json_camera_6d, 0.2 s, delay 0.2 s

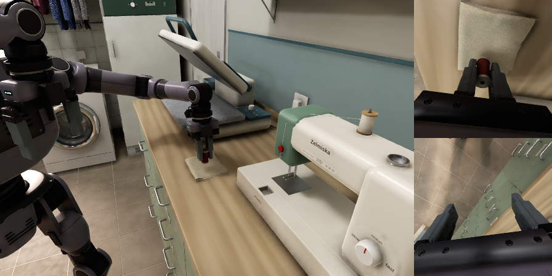R -296 2 499, 2 89 46, 41 -43 81, 94. L -7 59 864, 7 95 32, 93 -18 32, 24. Camera 511, -1 -89 -46
{"right": {"position": [-0.296, 0.002, 0.499], "rotation": [-0.913, -0.176, 0.368, 0.407, -0.429, 0.806], "gripper": 0.094}, "left": {"position": [-0.007, 0.059, 0.864], "rotation": [-0.362, -0.270, 0.892, 0.929, -0.178, 0.324], "gripper": 0.024}}

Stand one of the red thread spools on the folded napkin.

{"right": {"position": [-0.296, 0.003, 0.499], "rotation": [-0.913, -0.176, 0.368, 0.407, -0.429, 0.806], "gripper": 0.094}, "left": {"position": [-0.008, 0.060, 0.879], "rotation": [-0.362, -0.276, 0.890, 0.929, -0.184, 0.321], "gripper": 0.019}}
